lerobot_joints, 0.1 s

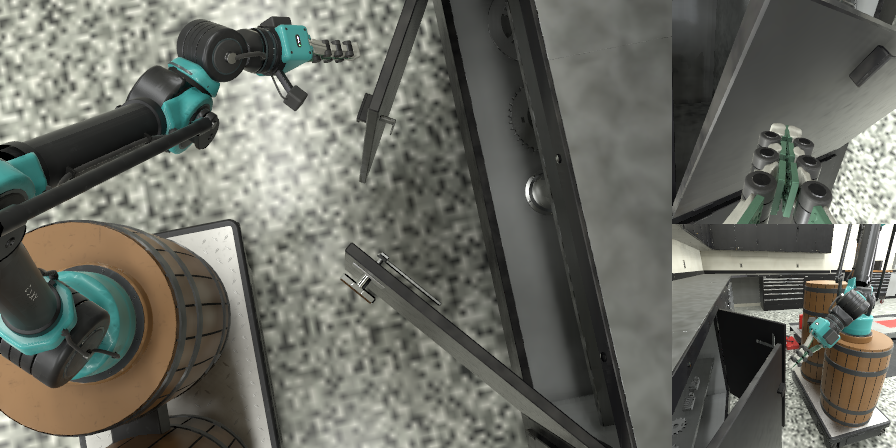R joints 44 19 150 -37 55 148, 551 -541 850, 7 -75 -66, 3 66 -75, 0. Camera 173 -462 1987, 10 -1 -100, -19 -98 -1
{"j1.pos": 43.8, "j2.pos": 19.3, "j3.pos": 149.8, "j4.pos": -36.9, "j5.pos": 55.1, "j6.pos": 148.1, "grip.pos": 0}

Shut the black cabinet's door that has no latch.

{"j1.pos": 47.5, "j2.pos": 21.3, "j3.pos": 150.1, "j4.pos": -36.6, "j5.pos": 53.4, "j6.pos": 144.8, "grip.pos": 0}
